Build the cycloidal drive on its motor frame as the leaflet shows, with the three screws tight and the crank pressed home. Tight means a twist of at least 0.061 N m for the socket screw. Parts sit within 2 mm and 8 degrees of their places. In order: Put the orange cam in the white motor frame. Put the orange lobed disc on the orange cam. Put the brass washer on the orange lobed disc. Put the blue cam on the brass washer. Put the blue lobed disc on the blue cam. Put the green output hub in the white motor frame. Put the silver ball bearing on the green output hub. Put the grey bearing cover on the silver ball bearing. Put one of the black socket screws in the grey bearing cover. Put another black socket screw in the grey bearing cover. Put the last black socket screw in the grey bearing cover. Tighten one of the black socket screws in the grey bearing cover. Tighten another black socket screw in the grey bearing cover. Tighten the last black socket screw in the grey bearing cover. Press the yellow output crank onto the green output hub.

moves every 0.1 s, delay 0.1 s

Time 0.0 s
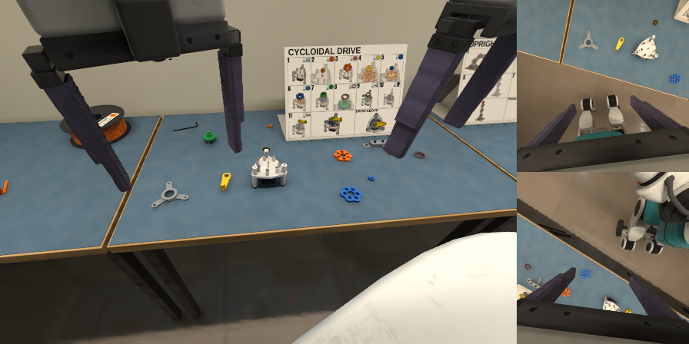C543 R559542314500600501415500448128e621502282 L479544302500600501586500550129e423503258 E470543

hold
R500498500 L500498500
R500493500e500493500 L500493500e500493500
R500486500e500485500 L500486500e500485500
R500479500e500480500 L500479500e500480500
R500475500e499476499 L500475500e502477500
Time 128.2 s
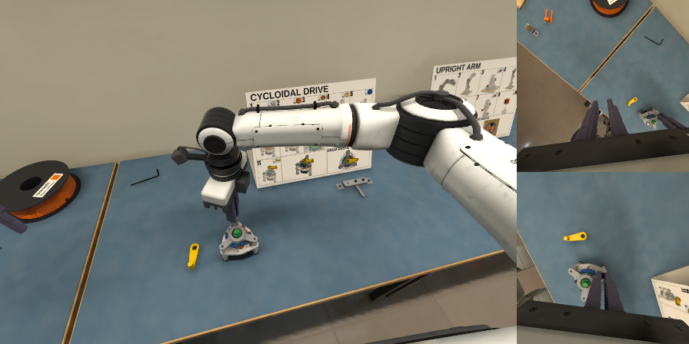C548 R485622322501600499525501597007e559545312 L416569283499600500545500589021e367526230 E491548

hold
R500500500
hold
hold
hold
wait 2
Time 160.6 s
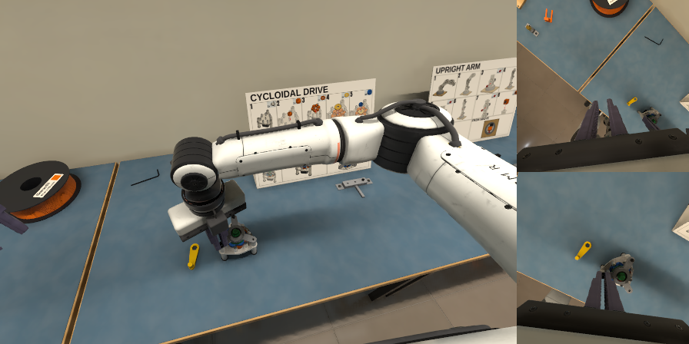C548 R479622304501600499583500556007e553548311 L416570283499600500545500589021e367526230 E491548

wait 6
R499499500
R499500500
R499502500
hold
R500502500
hold
hold
hold
hold
R499502500
hold
R498502501
hold
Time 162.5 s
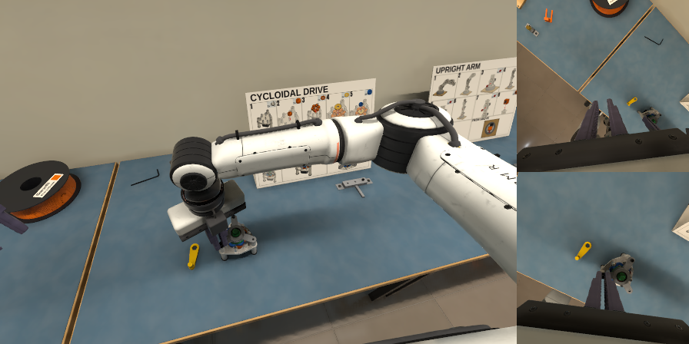C548 R478622304501600499583500556007e553548311 L416570283499600500545500589021e367526230 E491548

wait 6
R499501500
R499500500
R499498500
hold
R499498501
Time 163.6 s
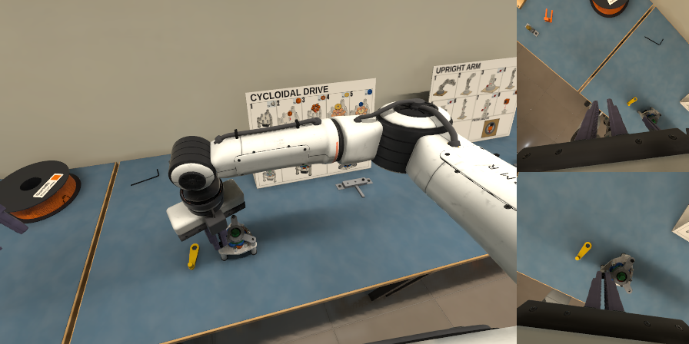C548 R478622304501600499583500556007e553548311 L416570283499600500545500589021e367526230 E491548

hold
hold
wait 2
R500501500
hold
hold
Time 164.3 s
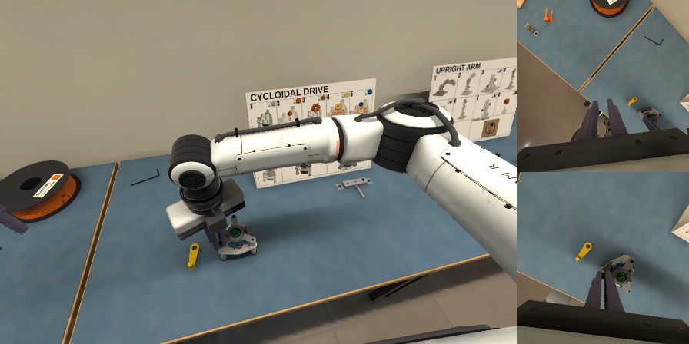C548 R478622305500600499583500556007e553548311 L416570283499600500545500589021e367526230 E491548

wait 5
R500501500
R500502500
R500503500
hold
R500503501
R500504500
hold
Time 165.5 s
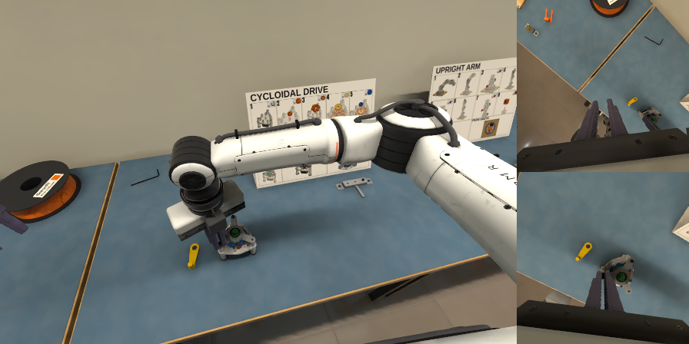C548 R478622305500600499583500556007e553548312 L416570283499600500545500589021e367526230 E491548

hold
hold
hold
hold
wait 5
R500503501500500500507
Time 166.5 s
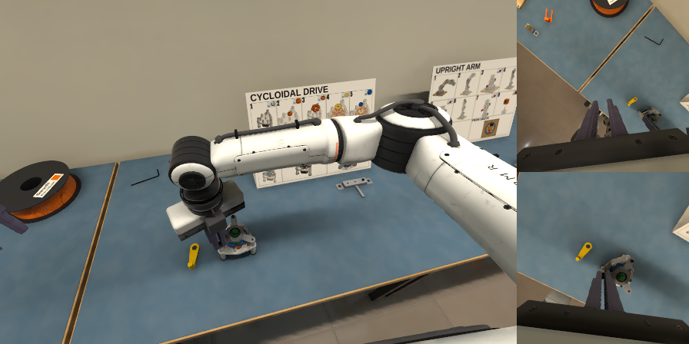C548 R478622305500600499583500556007e553548312 L416570283499600500545500589021e367526230 E491548

R500501501
hold
hold
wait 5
R499500499
hold
